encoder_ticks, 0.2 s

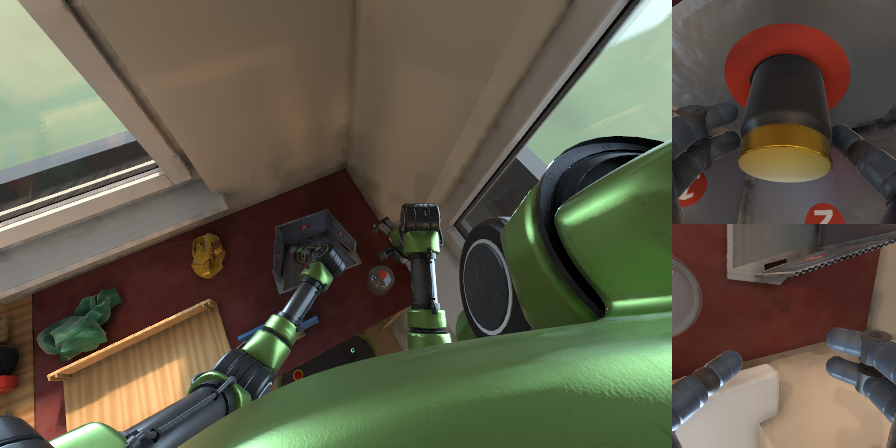R joints 23 -21 124 -2 -108 -36, 366 -295 171, 54 14 -83, 81 17 56, 60, tips 0 -39 137, 12 38 139, -12 38 139. L joints -51 9 69 -48 -76 -48, 464 -97 45, 37 -23 -90, 52 86 0, 65, tips 0 42 142, 12 -41 142, -12 -39 141. Torso joints 741. Base. Camera 91 -26 967, 42 -18 -89, -38 -92 0
2308,1805,3455,2020,816,1636,60,0,-39,137,12,38,139,-12,38,139,1465,2147,2828,1504,1185,1497,65,0,42,142,12,-41,142,-12,-39,141,741,0,0,2048

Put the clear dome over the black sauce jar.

2308,1805,3455,2020,817,1636,60,0,-39,137,12,38,138,-12,38,138,1465,2147,2828,1504,1185,1497,71,0,45,146,12,-44,147,-12,-43,146,741,0,0,2048
